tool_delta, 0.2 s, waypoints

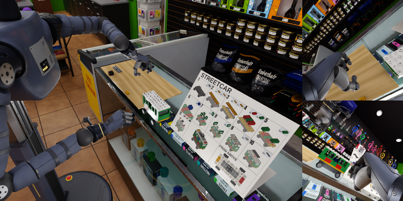R -77 601 698, 78 50 38, 45 -87 22, 0, tips 21 44 80, 18 47 124, 6 43 74, -10 40 66, -22 39 60. L -41 532 996, 1 100 0, -87 1 -50, 23, tips 16 -20 107, 16 -74 108, 6 -43 74, -10 -40 66, -21 -39 60. Base. Camera 674, 0 58 82, 100 0 0

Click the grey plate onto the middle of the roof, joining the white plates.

R500500501t500501500i499499500m500500500r500500500l500500500 L447493500499501502499t500500500i500500500m500500500r500500500l500500500 B500500500
